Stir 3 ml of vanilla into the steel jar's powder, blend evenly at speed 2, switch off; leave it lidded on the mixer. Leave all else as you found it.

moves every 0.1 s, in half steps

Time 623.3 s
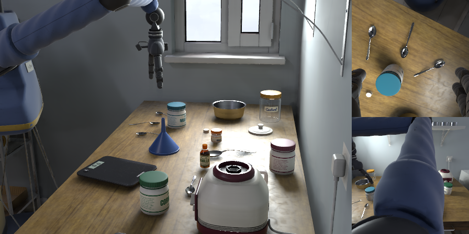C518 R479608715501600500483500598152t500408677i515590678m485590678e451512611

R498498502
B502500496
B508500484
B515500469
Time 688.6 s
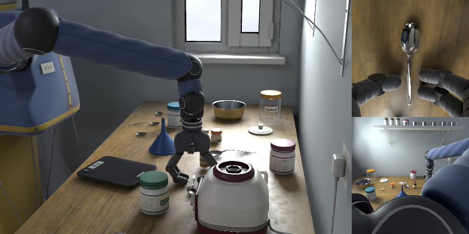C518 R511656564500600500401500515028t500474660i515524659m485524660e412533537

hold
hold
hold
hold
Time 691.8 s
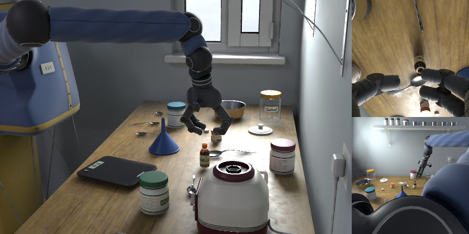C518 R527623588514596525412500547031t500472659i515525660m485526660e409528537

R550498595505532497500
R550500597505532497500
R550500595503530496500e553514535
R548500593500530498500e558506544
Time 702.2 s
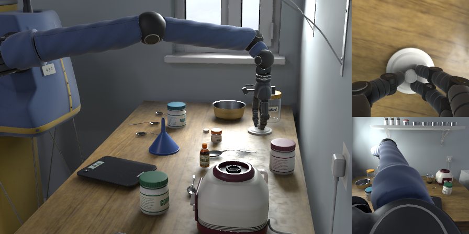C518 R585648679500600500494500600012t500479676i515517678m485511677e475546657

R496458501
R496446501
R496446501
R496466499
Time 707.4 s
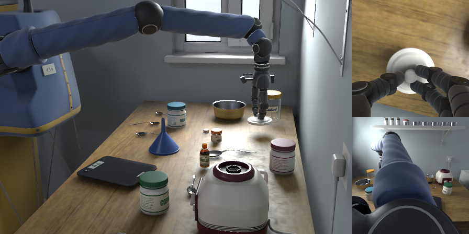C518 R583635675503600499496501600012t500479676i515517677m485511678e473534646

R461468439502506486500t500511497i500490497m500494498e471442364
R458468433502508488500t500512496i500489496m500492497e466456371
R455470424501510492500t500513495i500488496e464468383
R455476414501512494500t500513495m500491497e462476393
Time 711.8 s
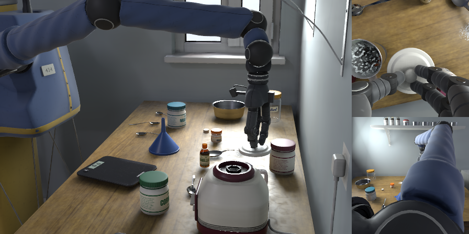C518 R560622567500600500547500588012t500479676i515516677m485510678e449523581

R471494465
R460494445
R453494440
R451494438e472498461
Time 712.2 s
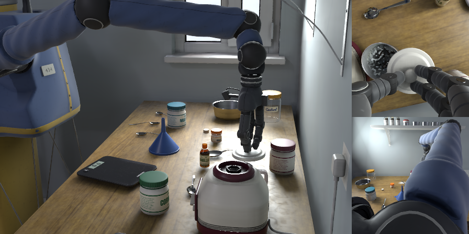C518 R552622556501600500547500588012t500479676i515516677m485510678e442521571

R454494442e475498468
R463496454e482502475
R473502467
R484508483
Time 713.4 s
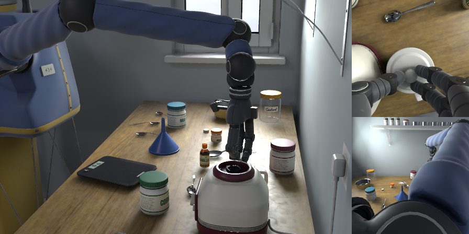C518 R544627544500600500547500588012t500479676i515516677m485511678e435522562

R497516504t500512496i500489496
R497518504t500513495i500488496m500493498
R499520504
Ri500490497m500490496
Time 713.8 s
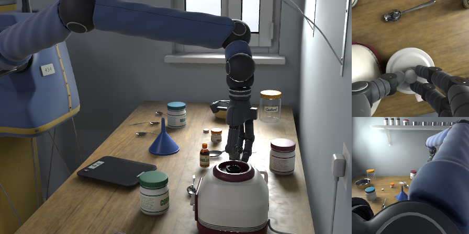C518 R544628544501600499547500588011t500479676i515516677m485510678e435523562

R499518504
hold
hold
hold
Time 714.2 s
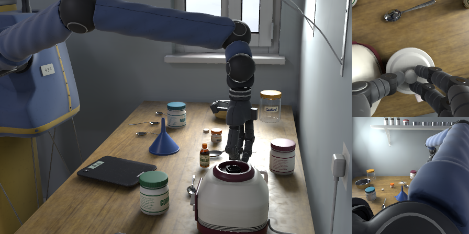C518 R544628544500600499547500588011t500479675i515516677m485509677e435523562

hold
hold
hold
R499508506
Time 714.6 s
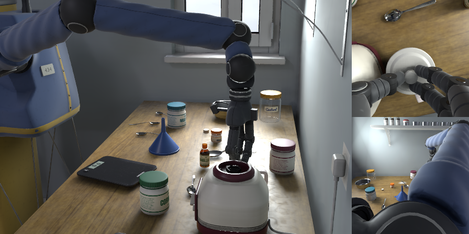C518 R544628544500600499547501588010t500480675i515516677m485508677e435523563

R499500506
R499494506
R497488504
R497484504
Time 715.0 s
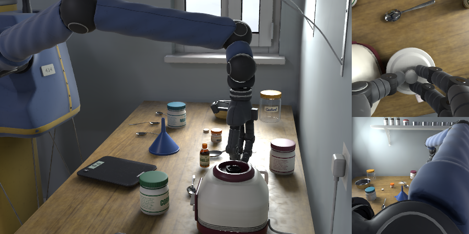C518 R544628544500600499547500588010t500480676i515517678m485509677e435523563

R497480504t500511496i500490496m500492496
R497482504t500513495i500489496m500491496
R497486504
hold
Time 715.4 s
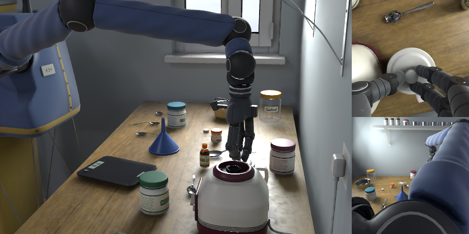C518 R544626544500600500547500588010t500480676i515517678m485509677e435521562

hold
hold
hold
hold
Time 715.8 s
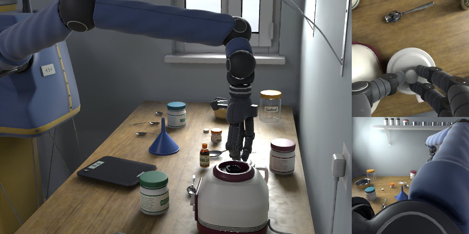C518 R544626544500600500547500588010t500480676i515517678m485509677e435521562

hold
hold
hold
hold
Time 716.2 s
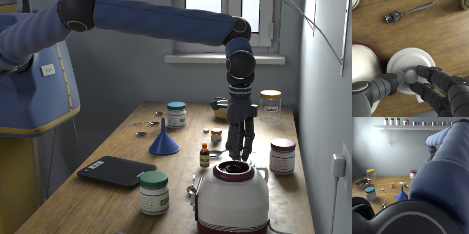C518 R544626544500600500547500588010t500480676i515517678m485509677e435521562

hold
hold
hold
R496492512
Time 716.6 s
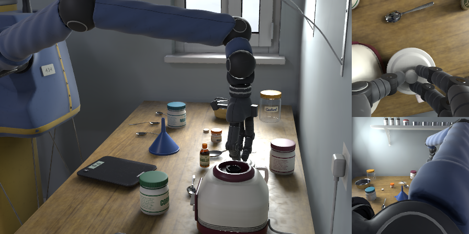C518 R544626544500600500547500588010t500480676i515517678m485509677e435521562

R495490521
R493490531
R492490537
R492496535
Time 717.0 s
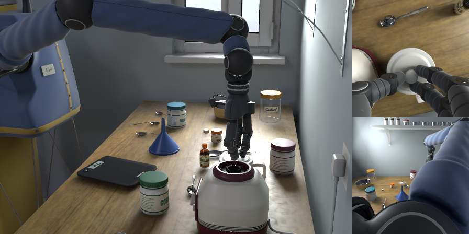C518 R543625550501600499547500588010t500480676i515517678m485509677e433520562

R494502525e507504505
R496508514
R497508508502500500500
R498504502
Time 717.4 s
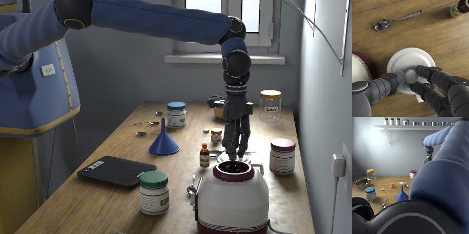C518 R542627553500600500547500588010t500480676i515517678m485509677e433520561

R500500502
R499498504
R497498504t500509497i500491497m500493497
Rt500503499i500497499m500498499
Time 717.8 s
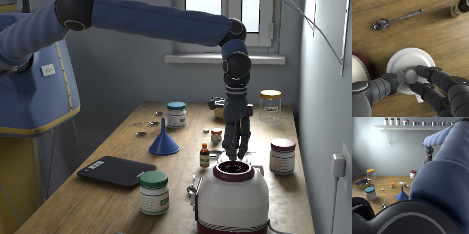C518 R542628553500600500547500588010t500480676i515517678m485509677e433521561

Rt500499500i500501500m500501500
Rt500498500i500502500m500502500
Rt500496500i500503500m500503500
Rt500496500i500504500m500504500
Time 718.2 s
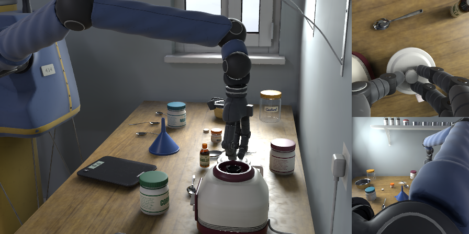C518 R542628553500600500547500588015t500478676i515520678m485511677e433521561

Rt500487501i500513500m500522500
Rt500479500i500523499m500531499
Rt500471500i500527499m500534499
Rt500464499i500526500m500530500
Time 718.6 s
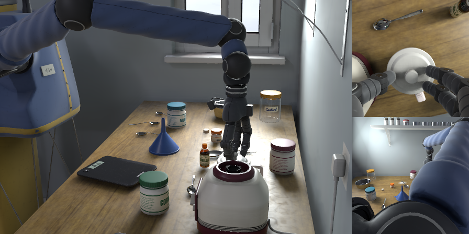C518 R542628553500600500547500588059t500457676i515540678m485538677e433521561

Rt500471500i500525501m500527501
Rt500478500i500525500m500525501
Rm500517500
Rt500496500
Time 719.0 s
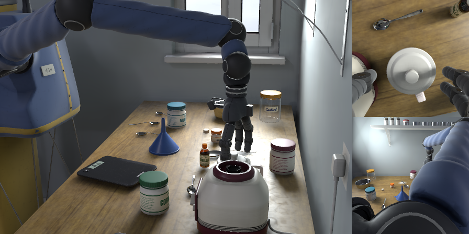C518 R542628553500600500547500588120t500426676i515569678m485569679e433521561

hold
Ri500501500
hold
hold
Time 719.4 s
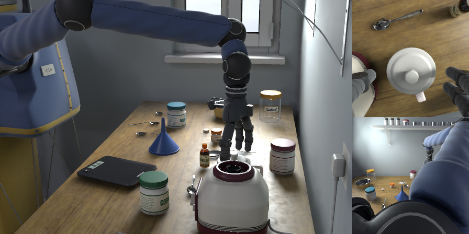C518 R542628553500600500547500588123t500426676i515573678m485572678e433521561

R497496504498500500500
R491492507495500493500
R484488510490500484500
R475484514486500475500
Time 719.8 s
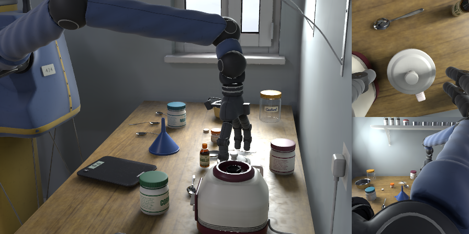C518 R541627554505600496547501588124t500426676i515573678m485572678e427519556

R473484518483500469500
R473498518482500463500
R477514517480500458500
R482530513479500456500e430552430
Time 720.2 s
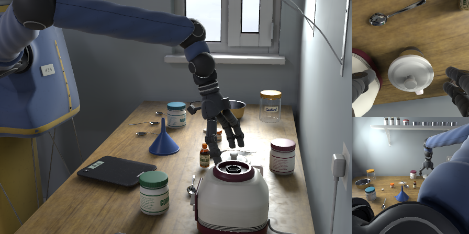C518 R537627557531593482547501588124t500426676i515573678m485572678e409518542

R486536510479500456500e441560438
R487536508480500460500e457554455
R489528508483498467500e465556462
R491524507488498476500e475558468
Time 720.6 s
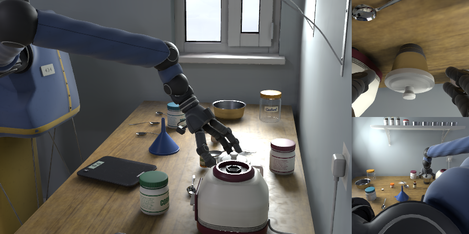C518 R535634558556577470548500588124t500426676i515573678m485572678e399529532

R493516503491500482500e482552475
R496508501494500489500
hold
hold
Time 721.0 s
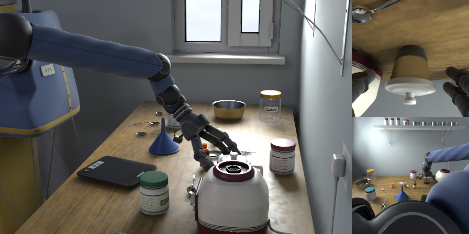C518 R534636558562571466548500588124t500426676i515573678m485572678e396535529

hold
hold
hold
hold
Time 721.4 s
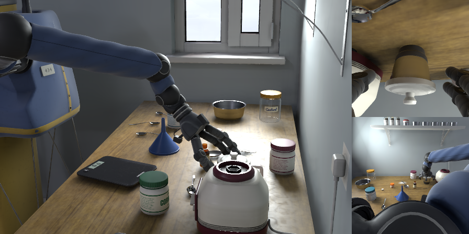C518 R534637558562571466547500588124t500426676i515573678m485572678e396535529

hold
hold
hold
hold
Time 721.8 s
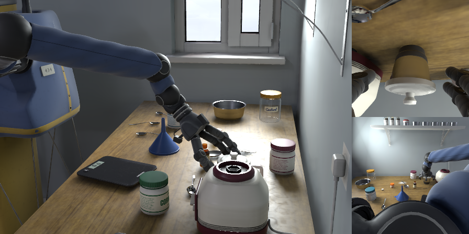C518 R534637558562571466547500588124t500426676i515573678m485572678e396535529

R508506499
R517516495
R519522493
R519520493
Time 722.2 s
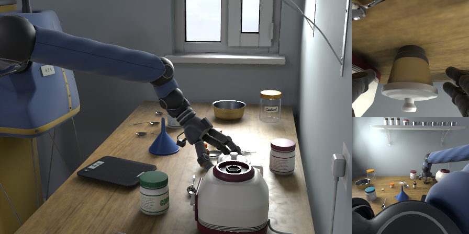C518 R537640557562571466548500588124t500426676i515573678m485572678e398537529

R517518493
R515514494
R511508498
hold
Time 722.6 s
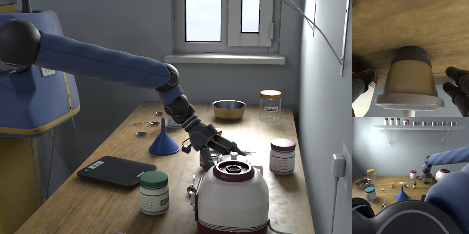C518 R541644555562571466548500588124t500426676i515573678m485572678e401540530

hold
Rt500505500i500495500m500496500
Rt500506500m500495500
Ri500495500m500495500
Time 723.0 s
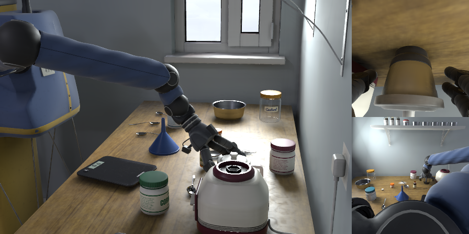C518 R541644555562571466547500588117t500430676i515569678m485569678e401540530

Ri500494500m500495500
Ri500494500m500495500
Rt500502500i500494500m500495500
Rt500503500i500494500m500495500
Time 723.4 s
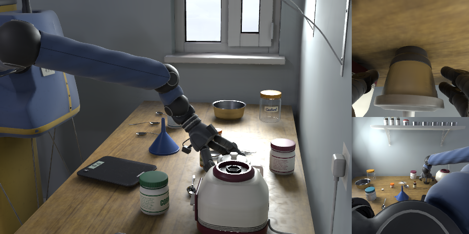C518 R541644555562571466547500588109t500432676i515563678m485564678e401540530

Rt500504500i500494500m500495500
Rt500504500i500494500m500495500
Rt500504500i500494500m500495500
Rt500504500i500494500m500495500
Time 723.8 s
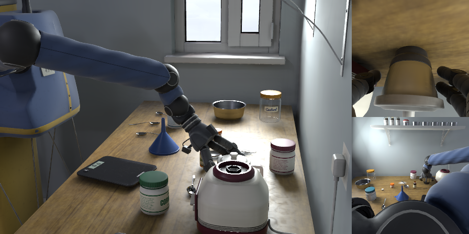C518 R541644555562571466547500588098t500437676i515556678m485558678e401540530

Rt500504500i500495500m500495500
Rt500504500i500495500m500495500
Rt500504500i500495500m500495500
Rt500504500i500495500m500495500
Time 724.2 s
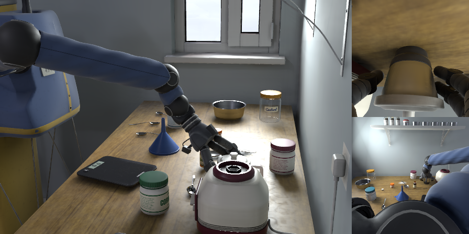C518 R541644555562571466547500588087t500441676i515550678m485552678e401540530

Rt500505500i500495500m500495500
Rt500505500i500495500m500495500
Rt500505500i500495500m500495500
Rt500505500i500501500m500501500
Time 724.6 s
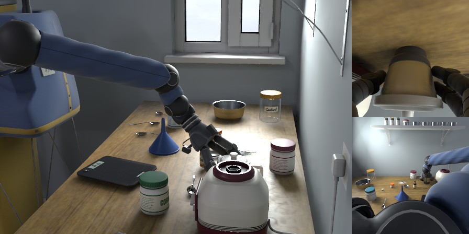C518 R541644555562571466547500588077t500447676i515545678m485548678e401540530

Rt500501500i500500501m500499500
Rt500512499i500491499m500491499
Rt500523497i500481497m500481498
Rt500532494i500475495m500475496
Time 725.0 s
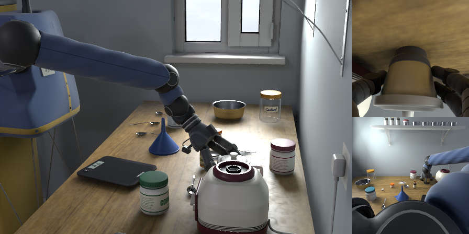C518 R541644555562571466547500588074t500449676i515544678m485547678e401540530

Rt500532493i500475495m500475495
Ri500475495m500475495
Rt500532493
hold
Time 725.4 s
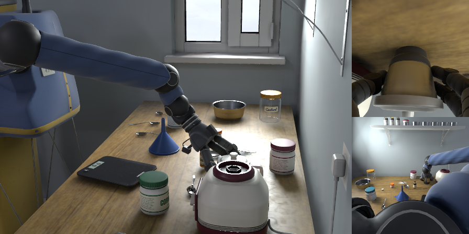C518 R541644555562571466548500588072t500450676i515544678m485546678e401540530

hold
hold
hold
R499494504
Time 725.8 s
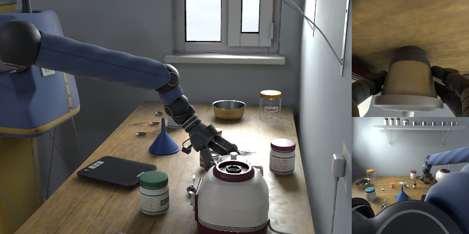C518 R541644555562571466548500588072t500450676i515544678m485546678e401540530

hold
hold
R498492502
hold
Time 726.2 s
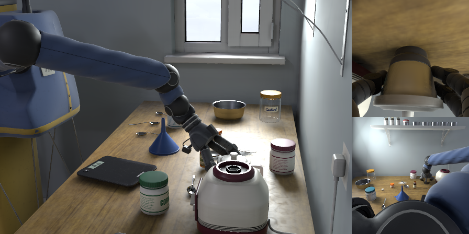C518 R541644555562571466547500588072t500450676i515544678m485546678e401540530

hold
hold
R499474504e494490499
R497452504e492480501
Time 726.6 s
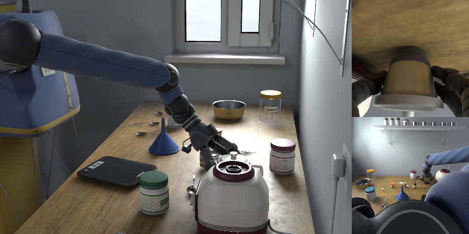C518 R541642555562571467547500588072t500450676i515544678m485546678e400539530

R497440504500500500500e490478500
R497442504e490480500
R500462502
hold
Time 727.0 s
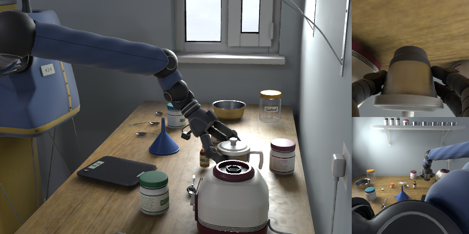C518 R540632555562571467547500588072t500450676i515544678m485546678e398534530

R500496502
hold
hold
hold
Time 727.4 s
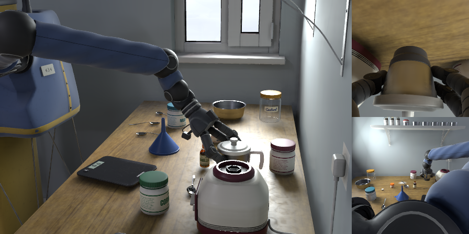C518 R541632555562571467547500588072t500450676i515544678m485546678e398534530

hold
hold
hold
hold
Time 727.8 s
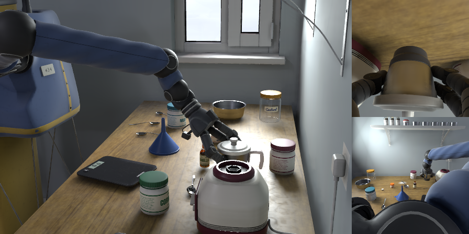C518 R541632555562571467547500588072t500450676i515544678m485546678e399534530

hold
hold
R498472502
R498450502
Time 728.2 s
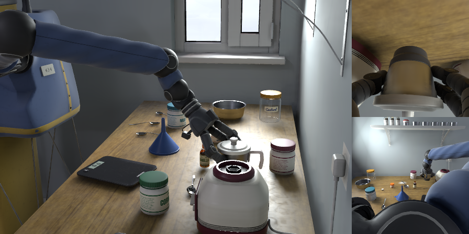C518 R541631555562571467547500588072t500450676i515544678m485546678e398533530

R496430499e484476499
R492420497500498500500e478472499
R491414491e472472496
R486418484500496500500e465476492
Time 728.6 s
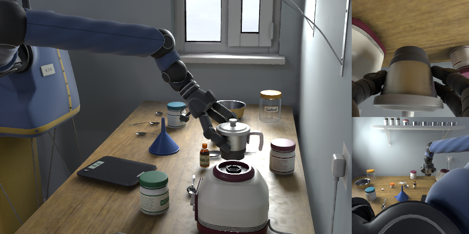C518 R539615554563571467546500589072t500450676i515544678m485546678e393527530

R482420473500494500500e452484484
R475420466500490500500e443492479
R472426459500488500500e437496478
R470436459500488500500e437502478
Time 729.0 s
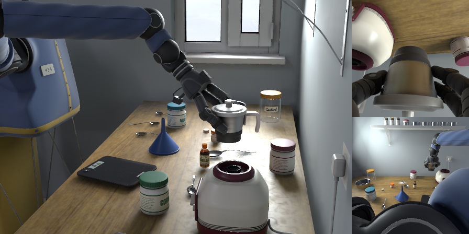C518 R535599546565571472540500592072t500450676i515544678m485546678e381523526

R475450464500490498500e447510479
R482462473498492498500e462508486
R490480488
R496490499
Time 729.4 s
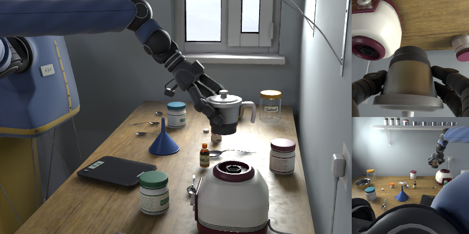C518 R531592540567570476534500594072t500450676i515544678m485546678e372524523

R499492504500500500500
hold
hold
hold
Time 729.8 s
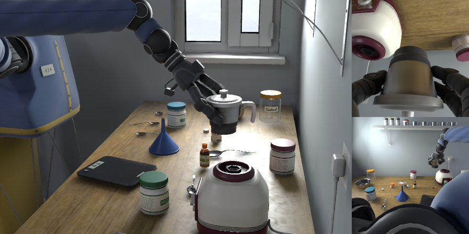C518 R531592540566571476534500594072t500450676i515544678m485546678e372524523

hold
hold
hold
hold
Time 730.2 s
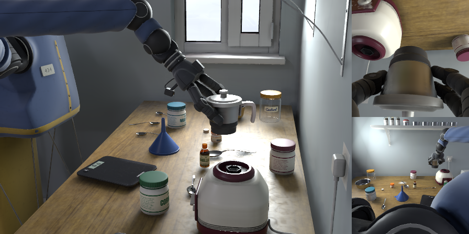C518 R531592540566571476535500594072t500450676i515544678m485546678e372524523

hold
hold
hold
hold
